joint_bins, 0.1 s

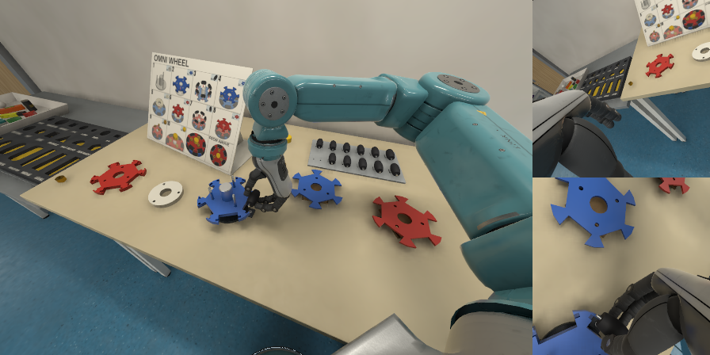R joints 111 37 -85 117 106 -93 -146, 450 -106 68, 32 48 -81, -62 -54 -57, 20, tips 15 29 124, 24 63 125, 7 64 125. L joints -59 82 134 120 104 -108 26, 331 438 268, 0 0 -100, -100 0 0, 96, tips 15 12 123, 21 -106 124, 4 -106 125. Torso joints 178. Base. Head -23 44. Camera 202 -31 384, 66 -27 -70, -38 -92 0

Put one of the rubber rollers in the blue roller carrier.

128 127 128 128 128 128 128 12 128 128 128 128 128 128 128 128 128 128 128 128 128 128 128 128 255 128 128 128 128 128 128 128 128 128 128 128 128 128 128 128
